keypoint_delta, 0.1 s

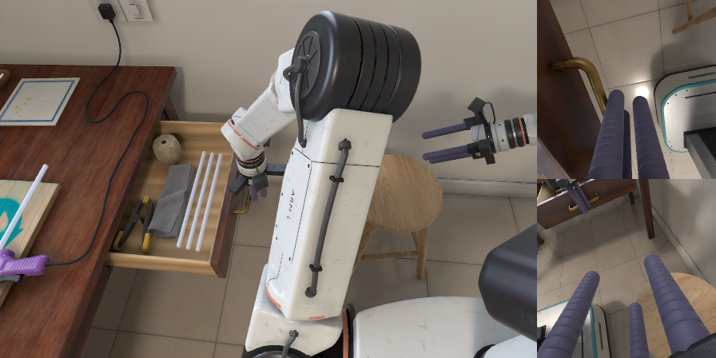R 332 698 531, -84 51 17, -6 -41 91, 59. L -91 795 490, 0 100 0, 99 0 -11, 14. Camera 1460, -7 83 56, 100 8 0

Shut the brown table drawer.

R500500500 L496500501
